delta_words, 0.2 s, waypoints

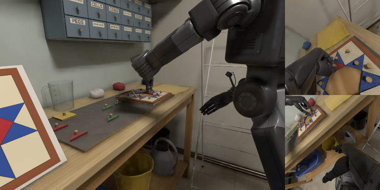R 355 314 863, -71 45 -54, -36 42 83, 96, tips 15 -12 123, 21 106 124, 4 106 125, -13 107 122, -28 104 102. L 39 261 1083, 0 100 0, -53 0 -85, 0, tips 15 -36 125, 16 -59 125, 7 -44 69, -10 -41 61, -22 -40 55. Base. Camera 305, 0 26 97, 100 1 0

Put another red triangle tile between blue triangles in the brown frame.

R right 0 L right 1 down 1 away 1 tipaway 0 close 1t500499500i500501500m500500501r500501501l500500500 B500500500
